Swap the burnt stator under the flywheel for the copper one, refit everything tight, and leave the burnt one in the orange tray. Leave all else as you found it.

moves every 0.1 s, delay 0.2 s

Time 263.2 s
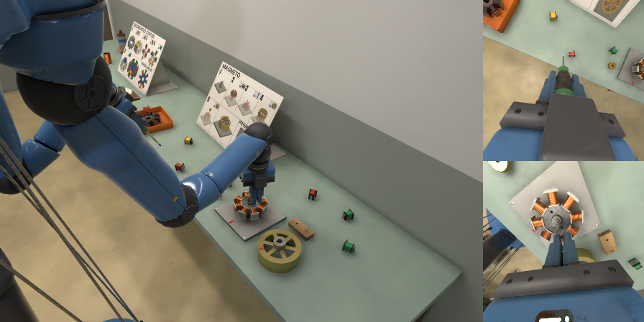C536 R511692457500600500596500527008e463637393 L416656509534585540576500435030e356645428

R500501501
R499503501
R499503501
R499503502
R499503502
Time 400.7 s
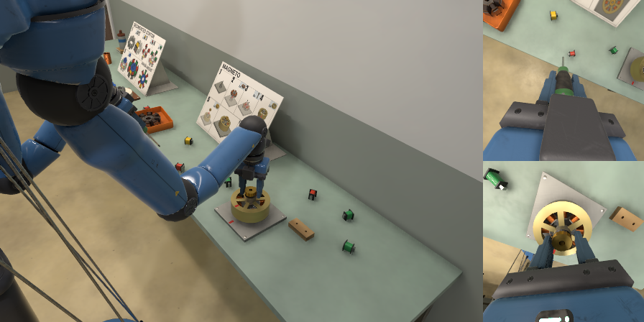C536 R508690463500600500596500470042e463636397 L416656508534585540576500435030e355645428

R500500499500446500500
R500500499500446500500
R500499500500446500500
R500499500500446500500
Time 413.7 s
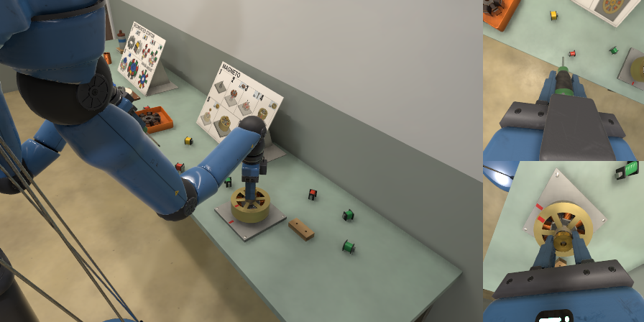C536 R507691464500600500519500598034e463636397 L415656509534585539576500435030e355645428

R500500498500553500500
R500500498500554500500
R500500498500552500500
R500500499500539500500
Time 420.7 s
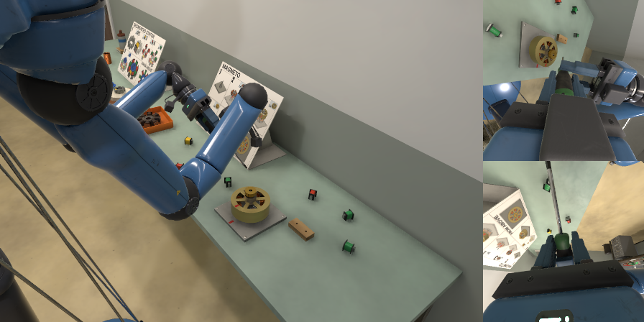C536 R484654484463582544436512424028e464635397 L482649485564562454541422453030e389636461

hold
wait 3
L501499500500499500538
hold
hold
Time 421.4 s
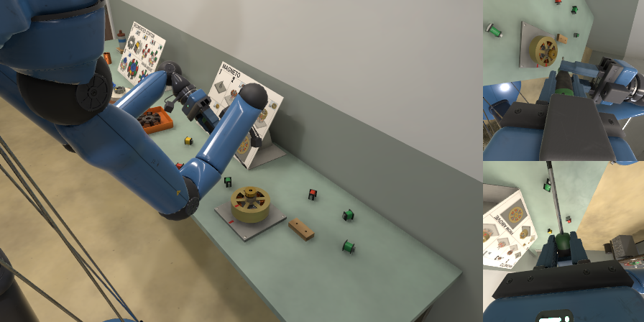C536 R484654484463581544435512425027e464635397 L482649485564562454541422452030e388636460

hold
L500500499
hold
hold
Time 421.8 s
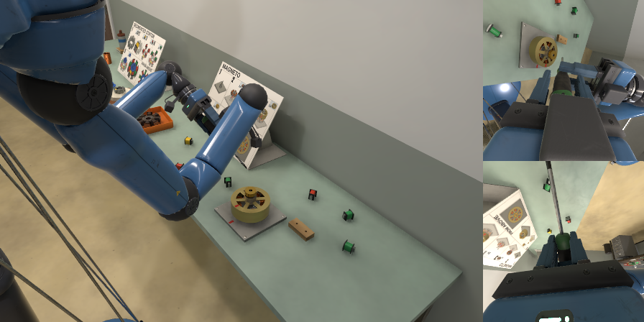C536 R484654484463581544436512424027e464635397 L483649485564562455542422453057e388636460

hold
L493494504
L486487509
L479480515
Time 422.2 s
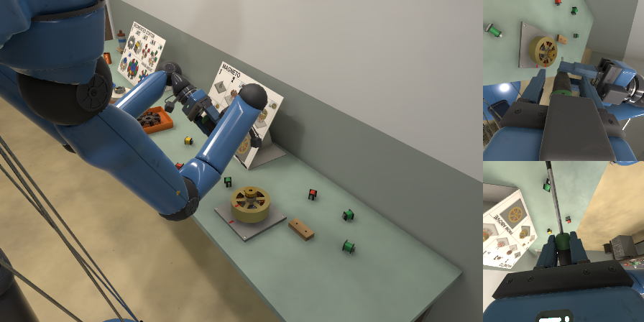C536 R484654484463581544436512424027e464635397 L482648485564562455542422453068e388636460

L475477518
R500500499498503501500 L476486516502499501500
R500502498496507503500 L478500512506497502500
R501505497491516507500 L473519511513493505500
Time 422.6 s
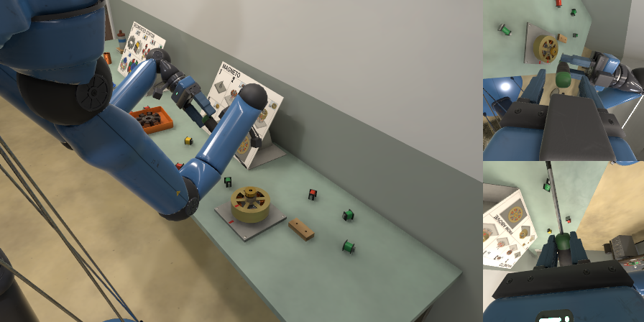C536 R484654484463581544435511425027e464635397 L473640492565562456542423453068e386636463

R503508495486526510500 L465532513520490507500
R503509493484531512500 L455533514524489509500
R502510493483533512500 L448528515526488511500
R502510494483534511500 L442520517526489512500
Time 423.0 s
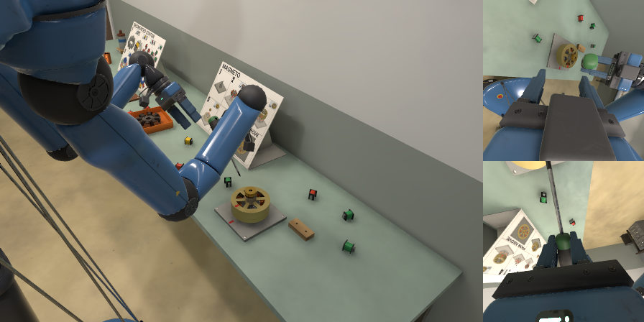C536 R485657482466584541416492447027e463636396 L459650498563575479554439442068e378640457

R503510494483534511500 L438512518526491513500
R504510493484535511500 L438505517524493513500
R504509493485535510500 L442499514522495513500
R504509493485535509500 L456496510516497511500
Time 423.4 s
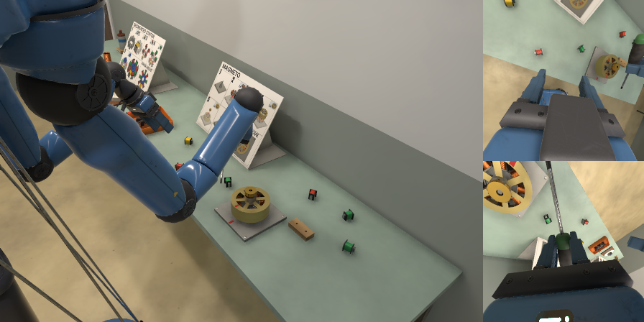C536 R486661480471589536405469501027e462636396 L433657505548586519571475435068e364645440

R504509492486536509500 L471496506510498508500
R504509493486536508500 L485498504505499505500
R504509493487536507500
R504508494488537507500
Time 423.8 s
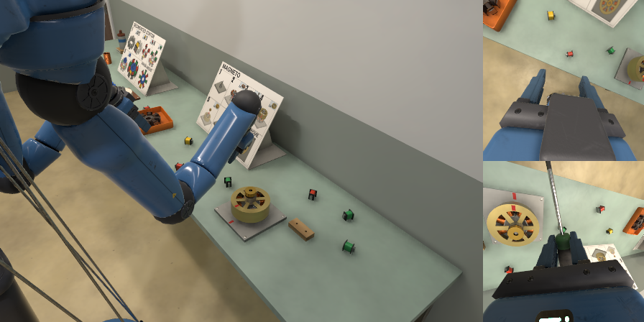C536 R488666477476592530426463556027e461637395 L416656508535585539576499435068e356645429

R503508493488537506500
R503507492488537506500
R503507491489538505500
R504507491489538504500
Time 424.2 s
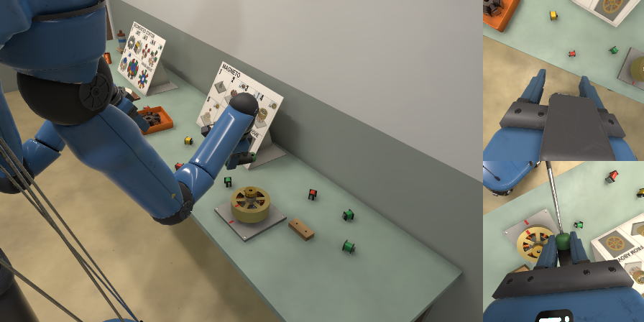C536 R490670474482596523473473592027e461637395 L416656509534586539576500435068e356645429

R504507492490538504500
R504507492490538503500
R504507491491538502500
R504506491492539501500
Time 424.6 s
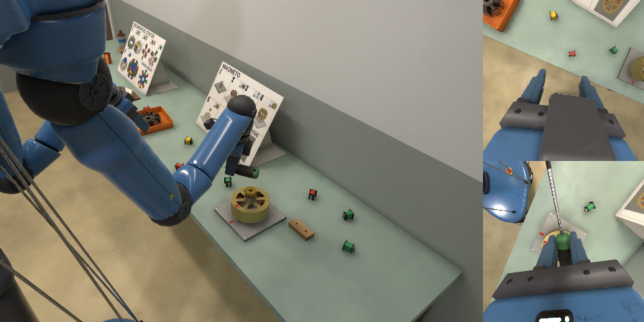C536 R492673470487598516531488594027e460637394 L416656509534586539576500435068e356645429

R503505492492539501500
R503505492492538500500
R503505492493538499500
R503505491494539499500
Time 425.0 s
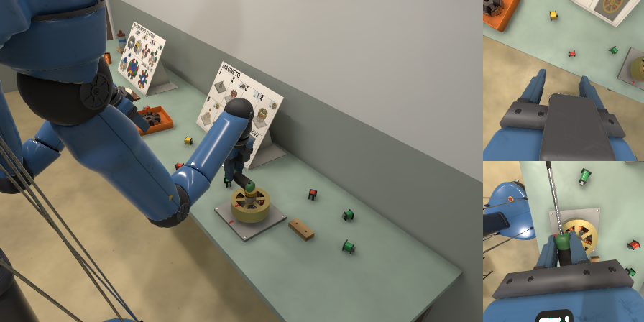C536 R494676466493599509579500562027e459638394 L416656509534586539576500435068e356645429

R504504491495538498500
R503503493496530498500
R502502495497521498500
R501501497498511499500
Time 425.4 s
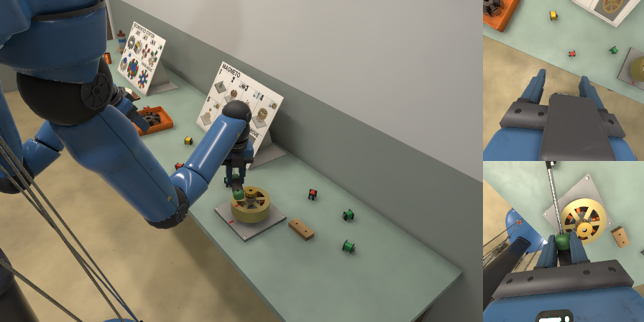C536 R496678462499600502600501509027e458638393 L416656509534586539576500435068e356645429

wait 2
R500499500500500500500
hold
B500501500
B501504500
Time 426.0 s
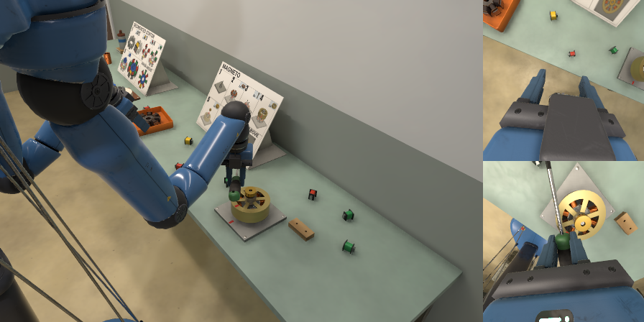C536 R496679461500600500600500495027e458638393 L416656509534586539576500435068e356645429

B502508500
B503512500
B503516500
B504520501
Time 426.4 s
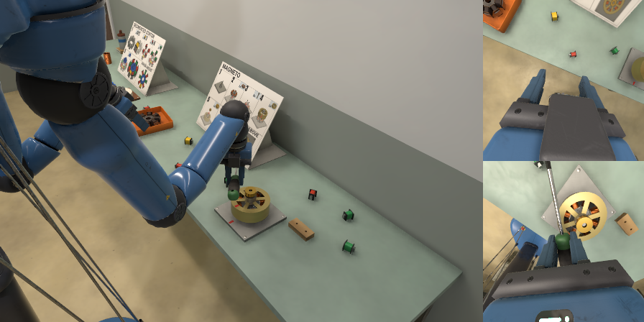C536 R495679463500600500600500495027e457638395 L415656510534586539576500435068e355645430

B505524501
B507528500
B507532500
B508536501
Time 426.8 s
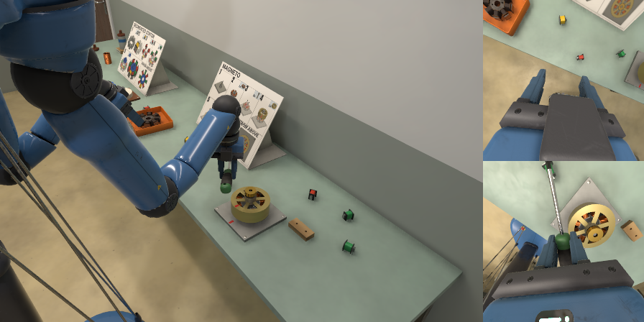C536 R489679471500600500600500495027e451638402 L408656518534586539576500435068e349645437

B508540501
B509543501
B510546501
B511549501
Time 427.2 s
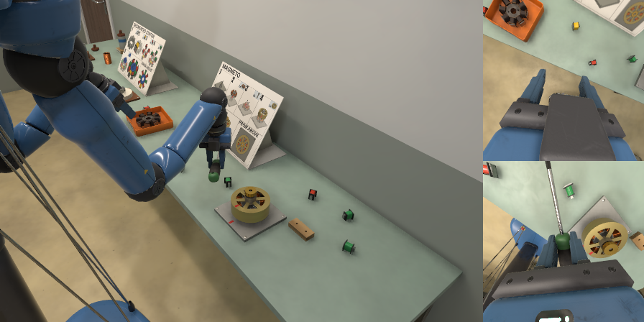C536 R478679485500600500600500495027e442638415 L398656532533586539576500435068e340645450

B512552501
B512555501
B512557501
B513559501
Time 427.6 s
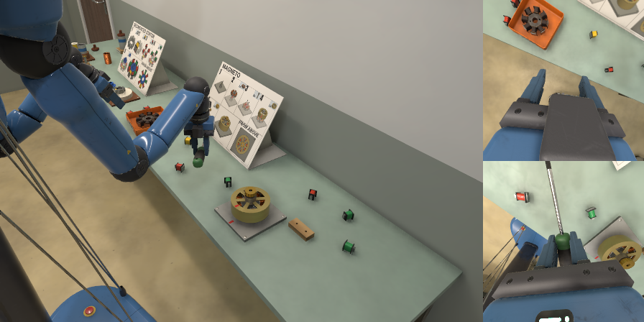C536 R464679503500600500600500496027e428638433 L384656550533586539576500435068e326645468

B514562502
B514564502
B514566501
B515567501
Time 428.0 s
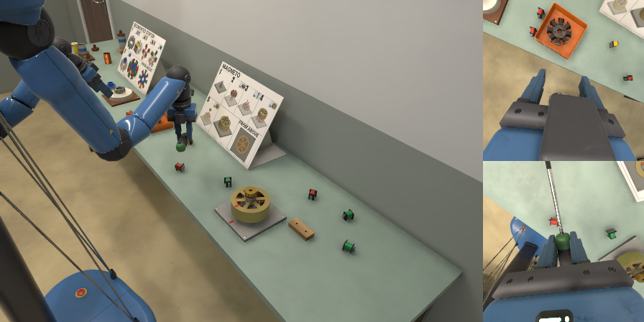C536 R447679526500600500600500496027e412638455 L367656572533586540577500436068e310645489

B515569502
B515570502
B515571501
B516572501
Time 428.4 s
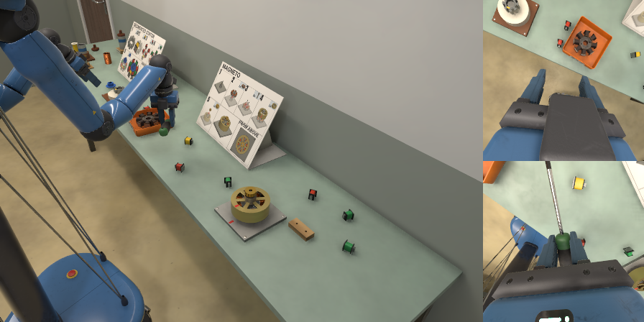C536 R428679551500600500600500497027e393638479 L347656597533586540577500436068e291645513

B516571502
B516571502
B516572501
B516572501
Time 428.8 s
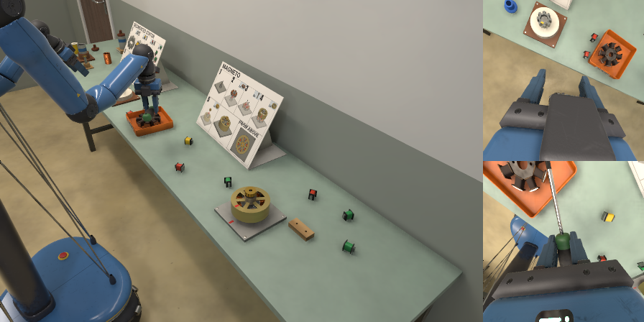C536 R408679577500600500600500497027e374638505 L327656623533586540577500436068e271645539

B515571502
B515570502
L500499499 B515569501
B515568501
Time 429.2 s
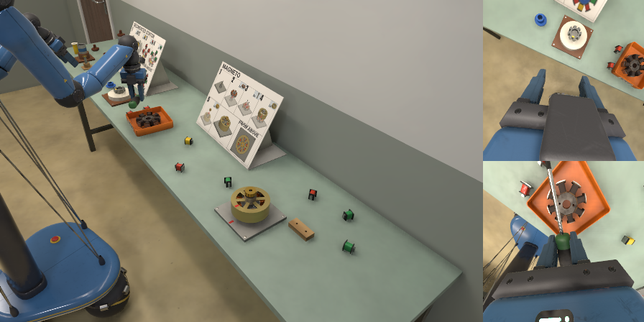C536 R388679603500600500600500498027e354638531 L306656649533586540578500437068e251645564

B514566502
B514564502
B514563501
B513561501
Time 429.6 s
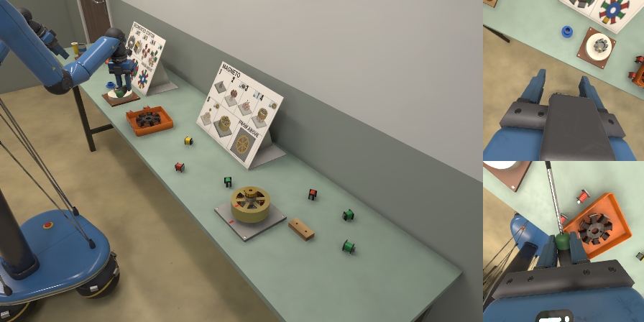C536 R368679628500600500600500498027e334638556 L287656673533586540578500437068e231645588

B513558501
B512555501
B512553501
B511550501
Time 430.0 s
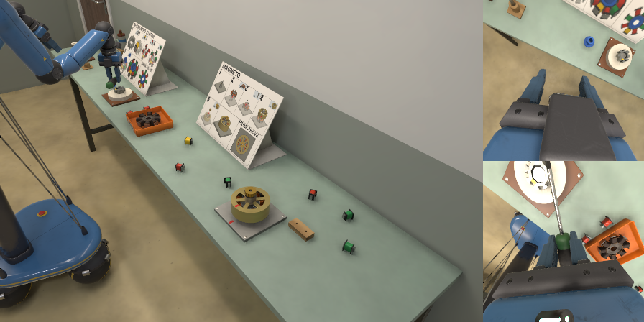C536 R351678650500600500600500498027e317638578 L269656694532586540578500437068e214645610

B510547501
B509543501
B509540501
B508537501
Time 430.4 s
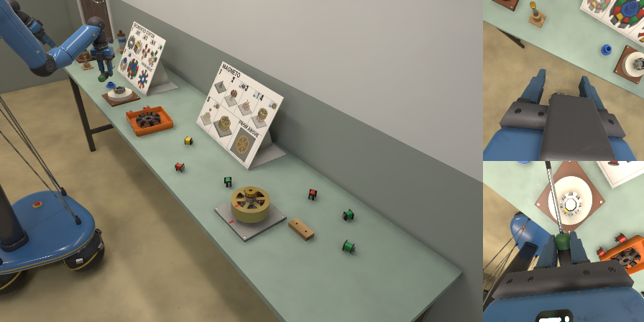C536 R337679667500600500600500499027e303638596 L255656712532586540578500438068e200645628

B507533501
B507529500
B506525500
B504521501
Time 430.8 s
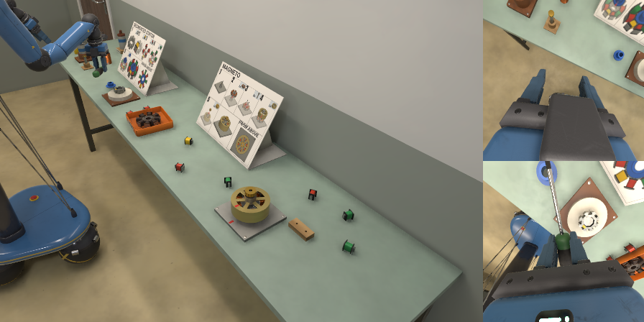C536 R326679680500600500600500499027e292638609 L244656724532586540578500438068e189645641

B503517501
B503513500
B502509500
B501505500
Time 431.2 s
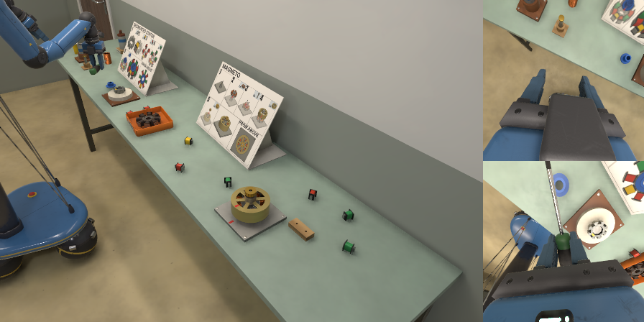C536 R321679687500600500600500499027e286638617 L239656731532586540578500438068e183645648

hold
hold
hold
hold
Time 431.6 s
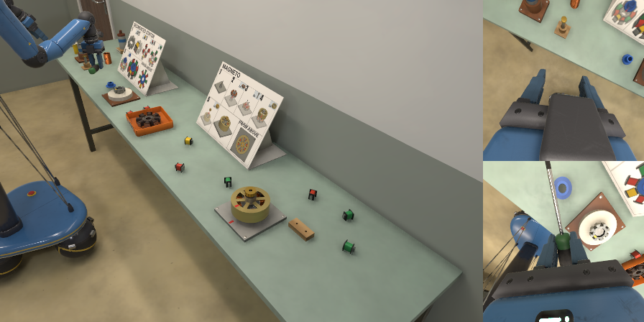C536 R320679689500600500600500499027e284638619 L237656733532586540578500438068e181645650

hold
hold
R498504507500499500500
R496510516500497500500
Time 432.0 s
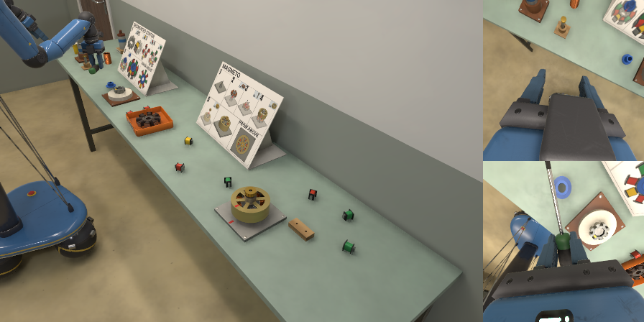C536 R320679688500600500600500499027e284638619 L238656733532586540578500438068e181645650

R492517528500495500500
R487523538500494500500
R482525541501493500500
R479525540501493500500
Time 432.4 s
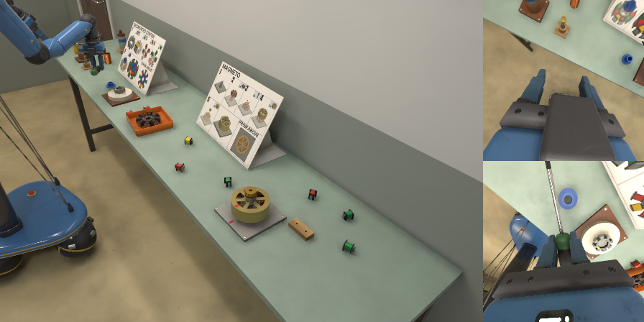C536 R317685697500600499600500505027e285636624 L238656732532586541578500438068e181645650

R479522533501494500500
R481521525501495500500
R487526514501496500500
R494531506
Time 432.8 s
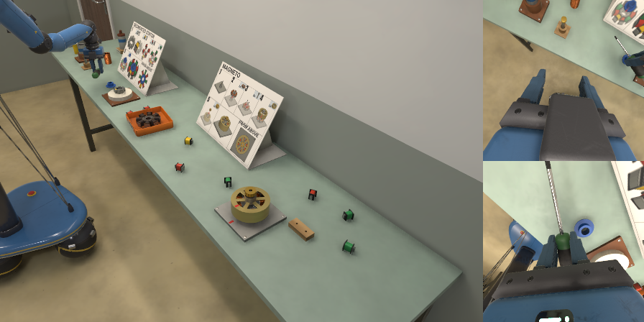C536 R308696713500600499599500514027e284629637 L238656733532586540578500438068e181645650

R499528502
R500520501
R500511499
hold
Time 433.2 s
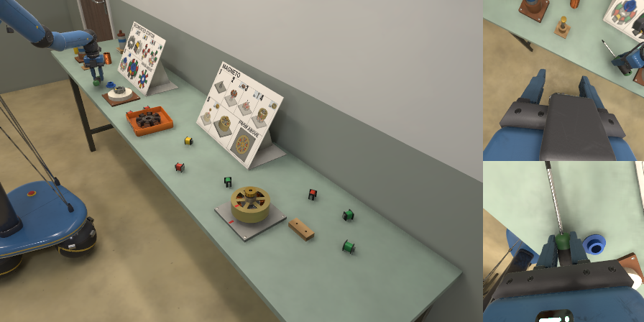C536 R306708716500600500599500517027e284625643 L238656733532586540578500438068e181645650

hold
hold
hold
hold
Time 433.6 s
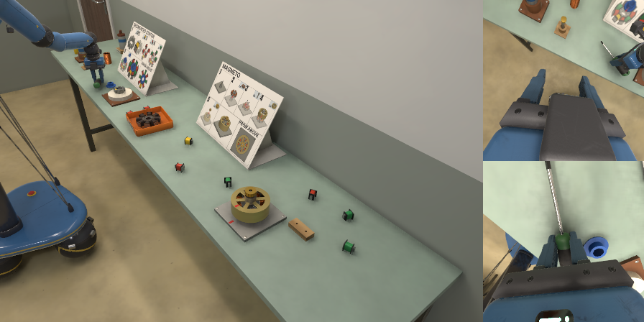C536 R306710716500600500599500517027e284624643 L238656733532586540578500438068e181645650

R500499501
hold
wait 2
R500501500
R501503500
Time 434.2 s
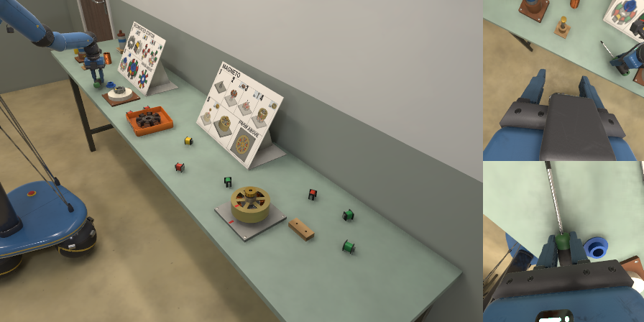C536 R306710716500600500599500517027e284624644 L238656733532586540578500438068e181645650

R501504500
R501505500
R501505500
R501504500
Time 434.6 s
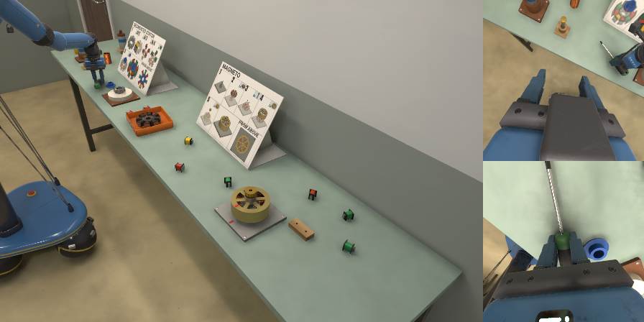C536 R306711716500600500599500517027e285623645 L238656733532586540578500438068e181645650

R500503500
R500502500
hold
R500500500
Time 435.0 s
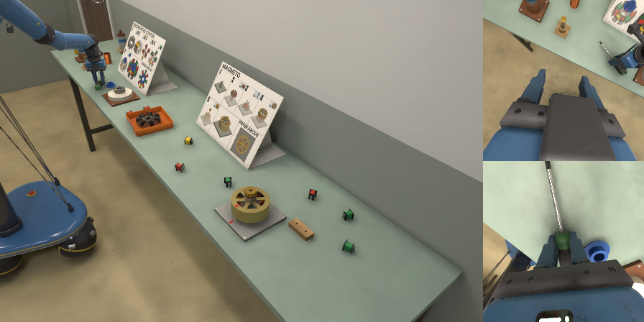C536 R306713716500600500599500517027e285622646 L238656733532586540578500438068e181645650

hold
hold
hold
hold
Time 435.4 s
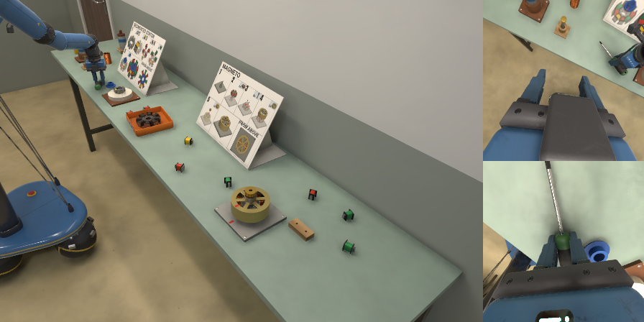C536 R306713717500600500599500517027e285622646 L238656733532586540578500438068e181645650

hold
R500500499500500500523
hold
hold
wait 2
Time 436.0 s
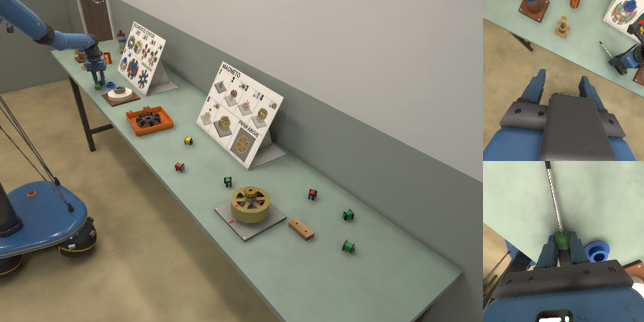C536 R306713717500600500599500517027e285622646 L238656733532586540578500438068e181645650

hold
hold
hold
R500490500
R499479500
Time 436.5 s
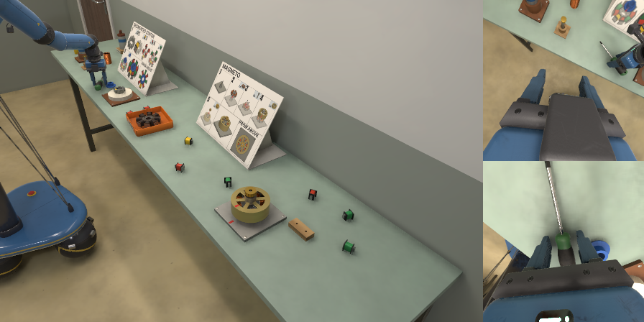C536 R306713716500600500599500517050e285622646 L238656733532586540578500438068e181645650

R499469500
R500462499
R500456500
R500454500
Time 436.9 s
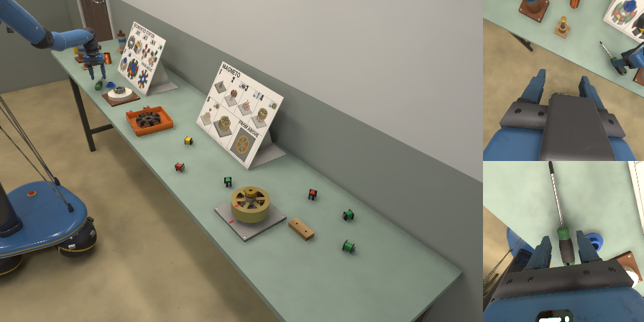C536 R306702716500600501599500517050e284626642 L238656733532586540578500438068e181645650

R500462500
R501474500
R501486500
R500496500
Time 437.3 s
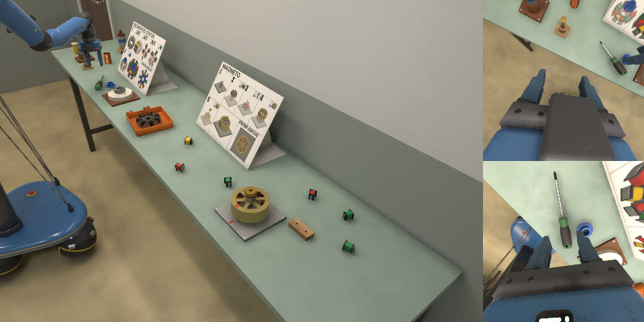C536 R306685716500600501599500517050e283628639 L238656733532586540578500438068e181645650

hold
hold
hold
hold
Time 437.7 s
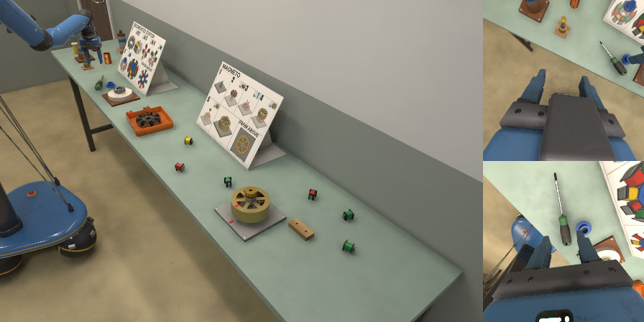C536 R306683716500600500599500517050e284627640 L238656733532586540578500438068e181645650

hold
hold
hold
hold
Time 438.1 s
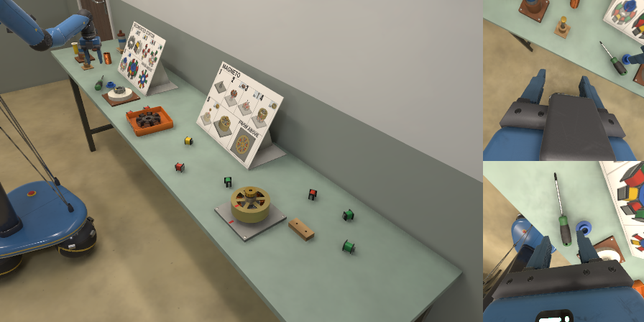C536 R306683716500600500599500517050e284627640 L238656733532586540578500438068e181645650

hold
hold
hold
hold
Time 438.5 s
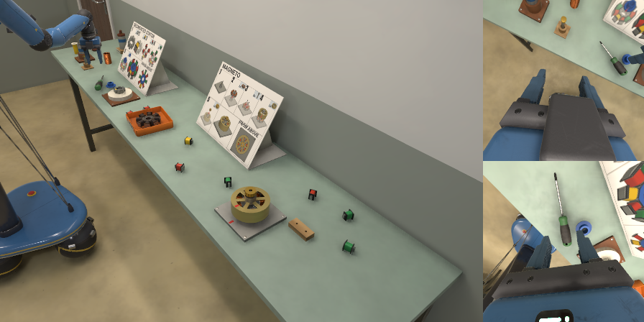C536 R306683716500600500599500517050e284627640 L238656733532586540578500438068e181645650

done
